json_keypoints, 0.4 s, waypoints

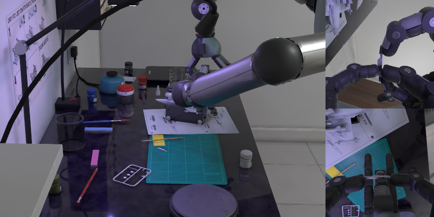R 467 -53 918, -10 17 -98, -95 28 14, 29, tips 0 -27 129, 23 94 136, 0 20 130, -23 96 135. L 466 -51 919, -35 -91 -22, 2 -24 97, 2, tips 0 11 130, 23 -93 137, 0 -9 132, -23 -93 136. Base. Camera 609 1398 1476, 0 -91 -41, -100 -1 1
{"right": {"points": [478.4, -72.8, 1036.2, 490.0, -59.7, 914.9, 443.3, -45.8, 921.9], "thumb": [0.0, -27.1, 128.7], "index": [23.0, 93.8, 136.2], "middle": [0.0, 19.9, 130.1], "ring": [-23.0, 95.9, 135.1]}, "left": {"points": [507.6, 58.5, 944.9, 466.0, -53.5, 929.4, 465.6, -48.3, 908.2], "thumb": [0.0, 10.9, 129.5], "index": [23.0, -92.8, 137.1], "middle": [0.0, -8.6, 131.8], "ring": [-23.0, -93.0, 136.3]}, "base": [0.0, 0.0, 0.000]}

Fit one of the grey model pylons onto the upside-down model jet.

{"right": {"points": [478.4, -72.7, 1036.0, 482.9, -57.4, 915.8, 450.4, -47.8, 920.7], "thumb": [0.0, -25.9, 128.3], "index": [23.0, 92.7, 136.9], "middle": [0.0, 17.4, 129.3], "ring": [-23.0, 97.4, 134.1]}, "left": {"points": [507.4, 58.8, 944.9, 466.1, -55.0, 936.8, 465.3, -46.1, 900.7], "thumb": [0.0, 19.6, 129.5], "index": [23.0, -97.3, 133.6], "middle": [0.0, -16.8, 130.8], "ring": [-23.0, -97.5, 133.3]}, "base": [0.0, 0.2, 0.000]}
